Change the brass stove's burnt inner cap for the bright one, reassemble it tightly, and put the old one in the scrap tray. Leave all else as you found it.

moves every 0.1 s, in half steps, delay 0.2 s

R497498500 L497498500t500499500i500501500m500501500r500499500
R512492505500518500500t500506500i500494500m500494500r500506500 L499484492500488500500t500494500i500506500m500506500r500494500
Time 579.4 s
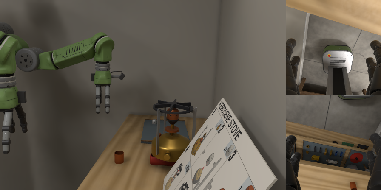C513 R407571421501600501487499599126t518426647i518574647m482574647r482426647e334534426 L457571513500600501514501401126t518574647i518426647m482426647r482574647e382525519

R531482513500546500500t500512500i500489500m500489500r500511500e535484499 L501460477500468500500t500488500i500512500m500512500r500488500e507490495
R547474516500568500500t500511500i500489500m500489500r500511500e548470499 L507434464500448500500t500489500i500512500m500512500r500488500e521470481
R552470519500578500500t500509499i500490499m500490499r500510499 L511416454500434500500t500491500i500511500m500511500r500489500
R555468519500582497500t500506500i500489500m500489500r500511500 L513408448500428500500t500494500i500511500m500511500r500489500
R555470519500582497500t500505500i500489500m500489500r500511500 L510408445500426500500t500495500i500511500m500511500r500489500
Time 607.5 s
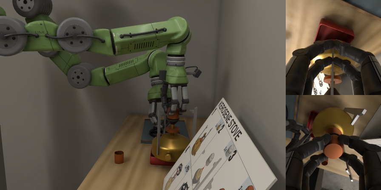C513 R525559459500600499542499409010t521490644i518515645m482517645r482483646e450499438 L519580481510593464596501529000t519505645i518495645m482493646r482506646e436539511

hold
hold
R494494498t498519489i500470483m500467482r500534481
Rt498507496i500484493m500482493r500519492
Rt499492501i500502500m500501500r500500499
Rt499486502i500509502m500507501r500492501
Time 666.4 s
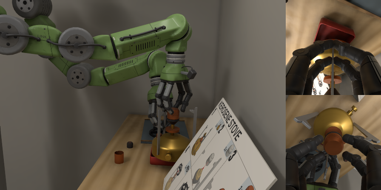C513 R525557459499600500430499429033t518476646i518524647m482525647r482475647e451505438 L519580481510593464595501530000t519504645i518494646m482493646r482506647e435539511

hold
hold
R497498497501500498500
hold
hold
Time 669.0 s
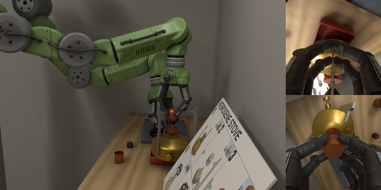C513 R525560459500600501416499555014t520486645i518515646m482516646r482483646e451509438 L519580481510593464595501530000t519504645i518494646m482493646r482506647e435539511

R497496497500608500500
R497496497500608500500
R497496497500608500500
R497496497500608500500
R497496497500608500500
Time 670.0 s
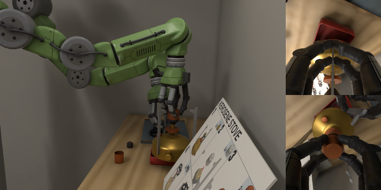C513 R525560459501600500570499572014t519485645i518515645m482516646r482483646e451512438 L519580481510593464595501530000t519504645i518494646m482493646r482506647e435539511

R495496496500536500500i501465479m501465480r501536479
R495496496500526500500
hold
Lm500534475r500460471
hold
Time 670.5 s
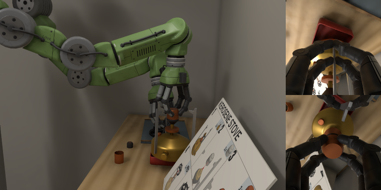C513 R525560459500600500588500547015t519484645i518514645m482515645r482483646e452512438 L519580481511593465595500531000t519504645i518494646m482495646r482509648e436539511

R498496496500506497500
Ri501466479m501466480r501537479 Lr500459471
Ri501466479m501466480r501537479
R498496496500500500500t499513495i501481492m501481492r501520492 Lt500481488i500530480m500529479r500464476
R498496496500494500500t500499500i500499500m500499500r500501500 Lt500499497i500509493m500508493r500486490
R497496497501490498500i500501500m500501500r500499500 Lt500519501i500482500m500481500r500514498
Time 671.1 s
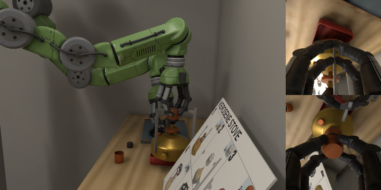C513 R525560459501600500589500546015t519484645i518514645m482515645r482483646e451512438 L519580481511593465595500531000t519504645i518494646m482496646r482509648e436539511

R497498497500490497500t500499500i500502500m500501500r500499500 Lt500525501i500472501m500472501r500524499
R497500497498494499500t500500499i500502499m500502499r500500499 Lt500525502i500473503m500469502r500527500
Rt500499500i500502500m500503500r500499500 Lm500482501r500517501
R497494497500498500500t499494500i500509500m500509500r500494499 L500498500m500494500r500506500
R497486497t499492501i500510501m500508501r500493500 L500500500
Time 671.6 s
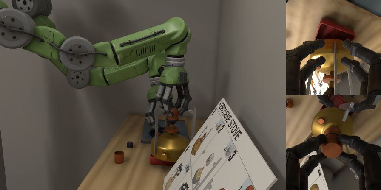C513 R525559459501600499585499553021t520480646i518517646m482517646r482480646e451512438 L518579481511593464595501530038t519528646i518473646m482472646r482528646e435539511

R497474497t498492501i500507501r500494500 L501496511r500499500
R496460499r500498500 L501488530
R492444493t500501500 L502486547504488501500
R490432484m500501500r500501500 L502498559512468505500
R482438463 L502510562516452509500
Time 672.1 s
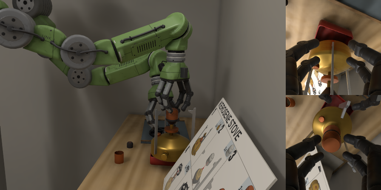C513 R525555458501600500584499554039t518471647i518526647m482525646r482473646e452510438 L519579484510593464595501530050t519533646i518467647m482466646r482534646e436539512

R470454434e482486466 L501518564519444511500e500502503
R459470412e465482454 L500520561519440514500e503502500
R454478403e457476449 L500520561518438516500e515494505
R453482404e455474451 L500520561517440517500e523488507
R453482407e455470454 L501520564514440517500e529480509
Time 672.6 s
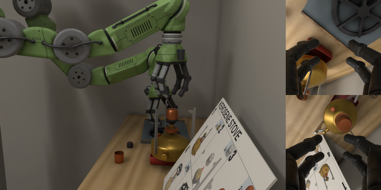C513 R519540444502600500584498554037t519473647i518526647m482526646r482474646e446505429 L520582503513598485570502571050t519533646i518467647m482466646r482534646e436539514

R459484419e463470460 L502520562511444518500e519486506
R467488434e471474470 L500518555508450518500e534476513
R478492458e484482481 L499512538507466514500e528478511
R489496480e497488492 L500502518503484505500e516486506
R494500495 Le506498502
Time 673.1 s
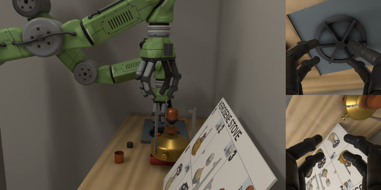C513 R510537424502600500584498554037t519473647i518526647m482526646r482474646e436500420 L520588518502600498530502595050t519533646i518467647m482466646r482534646e441536517

hold
hold
hold
hold
R499500502
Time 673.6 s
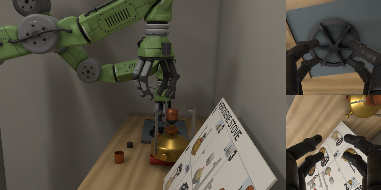C513 R509536422501600499584500554037t519473647i518526647m482526646r482474646e435499419 L520588520499600499523501597050t519533646i518467647m482466646r482534646e443535518

hold
hold
hold
L504516498t500498500i500502500m500502500r500498500
L511534496t500495499i500507498m500507499r500493499
L508536497t500498500i500501500m500502500r500498500
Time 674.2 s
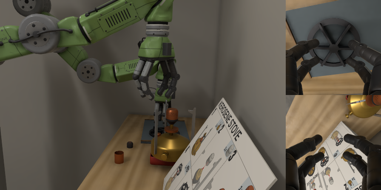C513 R509536422501600499584500554037t519473647i518526647m482526646r482474646e435499420 L521590520499600499523501597050t519533646i518467647m482466646r482533646e443534517

L503530497t500495499i500508499m500508499r500492499
L498526499t500501501i500498501m500498501r500502501
L497524497
L497514497
hold
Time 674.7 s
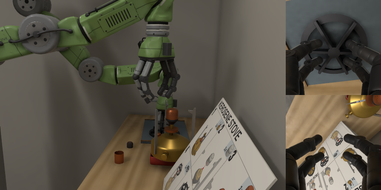C513 R509536422501600499584500554037t519473647i518526647m482526646r482474646e435499420 L522598520499600499523501597041t519529646i518472646m482471646r482528646e445533517

Lm500499500
Li500499500
Lt500497500i500503500m500503500r500497500
Lt500494500i500505500m500505500r500495500
hold
Lt500494500i500505500m500505500r500495500
Lt500494500i500505500m500505500r500495500
